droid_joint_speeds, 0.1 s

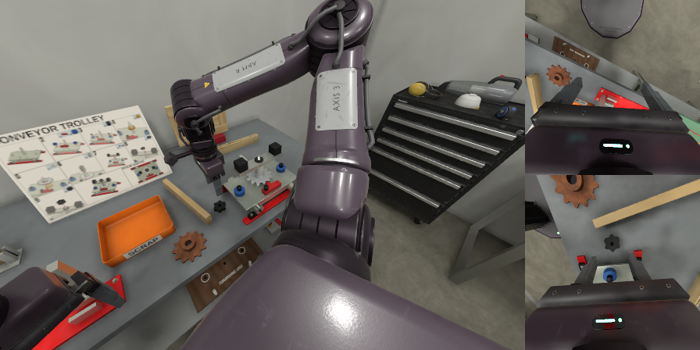R joints -18 131 13 117 -63 30 -110, 415 -354 127, 0 0 -100, 91 -41 0, 58. L joints 144 22 -103 124 -67 45 -165, 319 28 223, 0 0 -100, 0 100 0, 110. Torso joints 671. Camera 93 -76 538, 34 -65 -68, -89 -46 0

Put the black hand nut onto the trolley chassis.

[-0.54, -0.08, -0.03, 0.01, 0.38, -0.46, 0.12, 0.47, 0.00, 0.00, 0.00, 0.00, 0.00, 0.00, 0.00, 0.00, -0.001]
